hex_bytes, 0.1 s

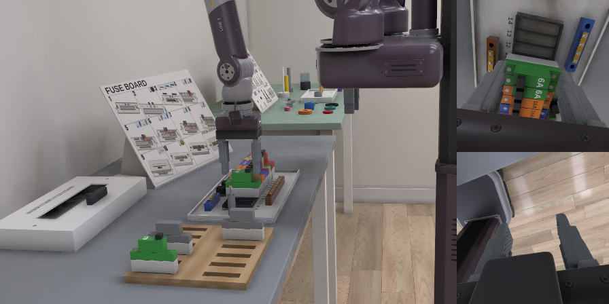R 355 296 1776, 0 100 0, 40 0 92, 58. L 8 341 1305, 0 100 0, -97 0 25, 62. Base. Camera 427, -1 22 97, 100 6 0

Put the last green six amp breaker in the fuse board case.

80080080080080080063183580A770800800800561800800800
